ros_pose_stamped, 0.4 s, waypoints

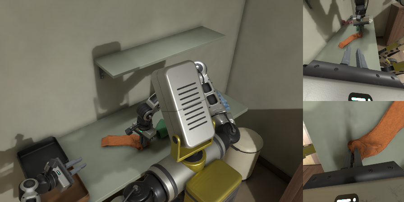R 360 -41 30, 8 1 -100, 98 16 8, 6. L 353 275 141, 20 -94 -28, -91 -8 -40, 17. Base. Camera -303 468 917, 61 -52 -60, -65 -76 0
right_pose: {position: {x: 0.3598, y: -0.0414, z: 0.0295}, orientation: {x: 0.648, y: 0.761, z: 0.031, w: 0.026}}
right_gripper: {position: 0.0062}
left_pose: {position: {x: 0.3529, y: 0.2752, z: 0.1411}, orientation: {x: 0.499, y: -0.624, z: 0.539, w: 0.268}}
left_gripper: {position: 0.0175}
base: {forward: 0.0000, left: 0.0000, turn_left: 0.000}

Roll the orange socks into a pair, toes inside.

right_pose: {position: {x: 0.3459, y: -0.0491, z: 0.0530}, orientation: {x: 0.642, y: 0.766, z: -0.018, w: -0.015}}
right_gripper: {position: 0.0013}
left_pose: {position: {x: 0.3531, y: 0.2751, z: 0.1412}, orientation: {x: 0.499, y: -0.624, z: 0.539, w: 0.268}}
